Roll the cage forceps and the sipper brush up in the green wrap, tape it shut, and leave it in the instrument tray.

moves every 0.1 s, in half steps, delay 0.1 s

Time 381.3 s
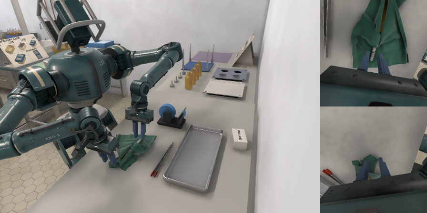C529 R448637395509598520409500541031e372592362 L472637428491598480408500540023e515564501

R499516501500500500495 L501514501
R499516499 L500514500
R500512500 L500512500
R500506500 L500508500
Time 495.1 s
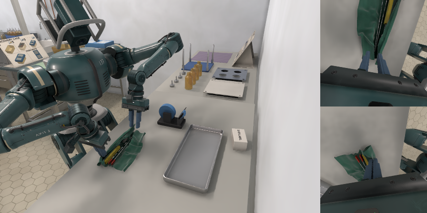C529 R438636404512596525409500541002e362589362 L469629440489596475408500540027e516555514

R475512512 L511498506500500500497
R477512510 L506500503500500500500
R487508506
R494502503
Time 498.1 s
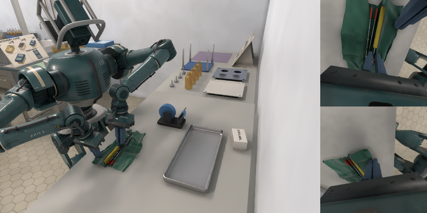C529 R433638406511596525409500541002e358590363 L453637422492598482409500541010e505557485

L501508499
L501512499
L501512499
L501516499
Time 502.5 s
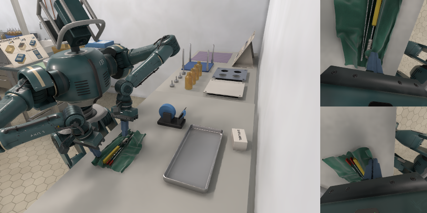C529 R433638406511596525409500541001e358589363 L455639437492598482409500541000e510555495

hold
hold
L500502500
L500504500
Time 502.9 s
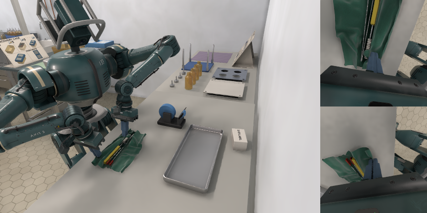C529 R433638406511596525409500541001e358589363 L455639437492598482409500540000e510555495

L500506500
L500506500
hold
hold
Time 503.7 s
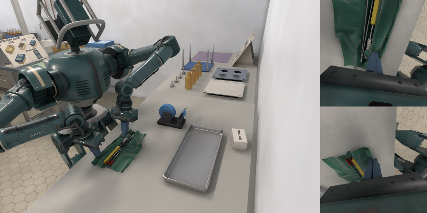C529 R433638406511596525409500541001e358589363 L455638437492598482409500540000e510555495

L501478499500500500514
L507484496500500500510
L514494495500500500519
L517498492
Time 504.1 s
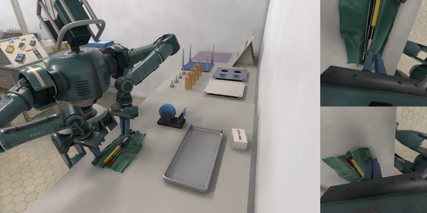C529 R433638406511596525409500541001e358589363 L457635436492598482409500541016e510554497

L517500492500500500520
L517500492
L517502495
L511506498
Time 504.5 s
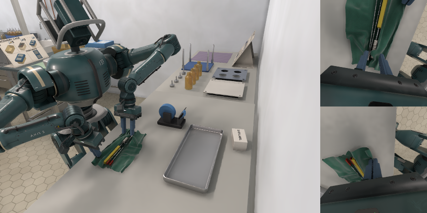C529 R433638406511596525409500541001e358589363 L461636435492598482409500541031e511554498

L504510499
L500512500
L500512500
L500512500
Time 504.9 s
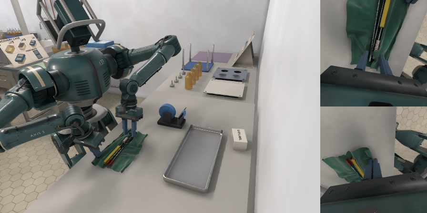C529 R433638406511596525409500541001e358589363 L461638435492598482409500540031e511556498

L500512500
hold
hold
hold
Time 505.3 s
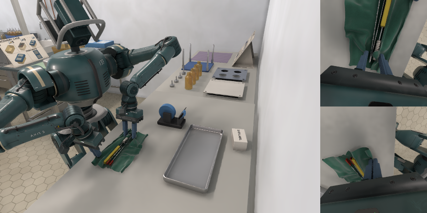C529 R433638406511596525409500541001e358589363 L461639435492598482409500540031e511557498

hold
L499504499
L499508499
L499512501
L500512503
hold
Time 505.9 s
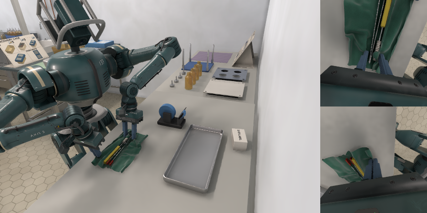C529 R433638406511596525409500541001e358589363 L461641435492598482409500541031e511557497

L500506500500500500497
L500506500500500500509
hold
hold
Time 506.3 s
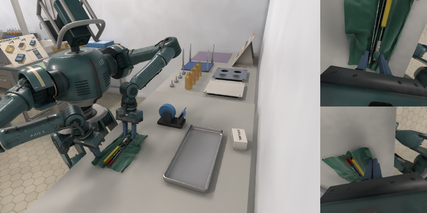C529 R433638406511596525409500541001e358589363 L461641435492598481409500541030e511557497

hold
L501508501501500501506
hold
L503506500
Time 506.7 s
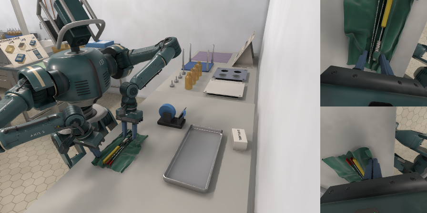C529 R433638406511596525409500541001e358589363 L461641435492598481409500541036e512558497

hold
L503506500501500499505
L503508500
hold
hold
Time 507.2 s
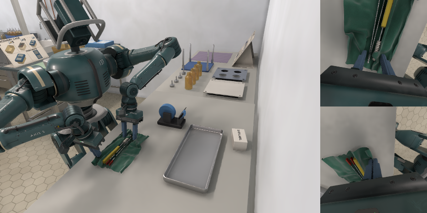C529 R433638406511596525409500541001e358589363 L461641435492598481409500541041e511557497

L503508500501500501505
L504506499
L506506500500500500506
hold
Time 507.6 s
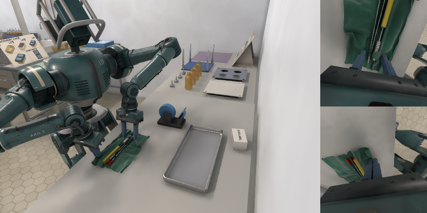C529 R433638406511596525409500541001e358589363 L461641435492598482409500541050e512558497

hold
hold
L503506500501500499506
hold
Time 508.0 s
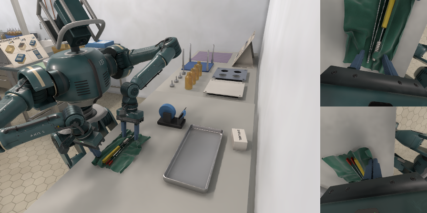C529 R433638406511596525409500541001e358589363 L461641434492598481409500541056e512558497

L503506500
hold
L503506500501498501505
hold
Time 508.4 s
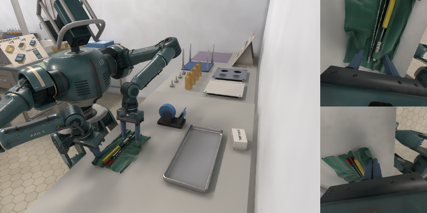C529 R433638406511596525409500541001e358589363 L462641434492598482409500541061e512558497

L503508500500500500500
hold
hold
hold
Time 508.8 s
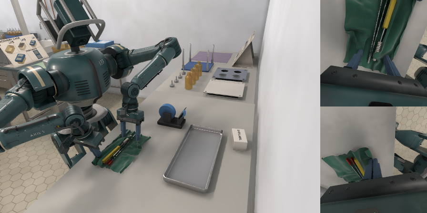C529 R433638406511596525409500541001e358589363 L462641434492598481409500541061e512558498

L501496501501500501497e497490500
L501484501501500501493e496484504
L500476500500500500500e497484506
L499474501501500499490e497488506
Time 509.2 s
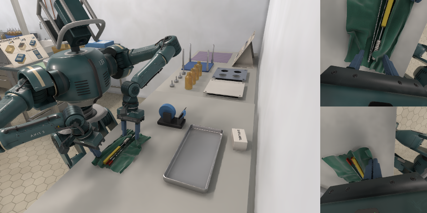C529 R433638406511596525409500541001e358590363 L462637434492598482409500541050e511555498

L496482501504500496487
L494496503510500496482
L494500503512500495500
L494500503513500494481
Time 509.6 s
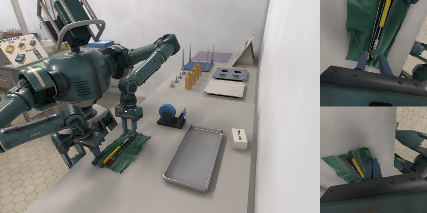C529 R433638406511596525409500541001e358590362 L461636435495599488409500541023e509554496

L493500501513500494500
L493500501513500494481
L493500501512500495500
L494500503512500495500
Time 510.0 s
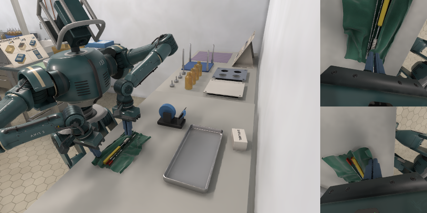C529 R433638406511596525409500541001e359590362 L460636435499600496409500541000e506552490

hold
hold
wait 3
L503502497
L506504497
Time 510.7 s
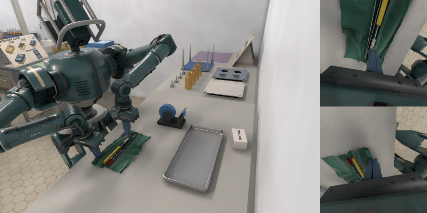C529 R433638406511596525409500541001e358590362 L459636435500600499409500541000e505552489

L509506498
L507506496
L504506499
L500506500
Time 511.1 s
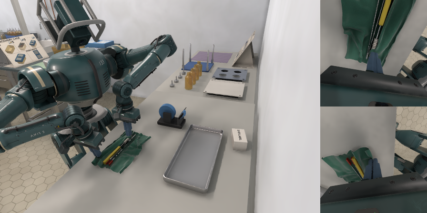C529 R433638406511596525409500541001e358590362 L461637435500600499409500540000e506553489

L500508500
L500508500
L500506500
L500506500
